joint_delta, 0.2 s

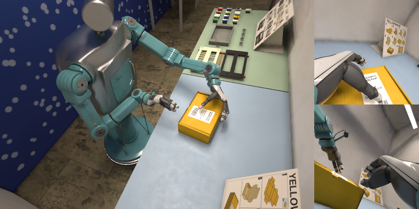R joints 11 9 -57 115 88 72 -95, 466 -69 888, 89 -15 -43, 39 -23 89, 23, tips 15 39 124, 21 82 128, 5 72 126. L joints 62 6 -32 60 67 -59 30, 646 -28 879, -26 -79 -55, -96 21 16, 96, tips 15 12 123, 21 -106 124, 4 -106 125. Torso joints 227. Base. Camera 688 -598 1590, -33 57 -75, 91 39 -11

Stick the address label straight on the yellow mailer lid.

R475537511570510496472500t500500500i500500500m500499500 L532497482486489475481500t500500500i500499500m500500499
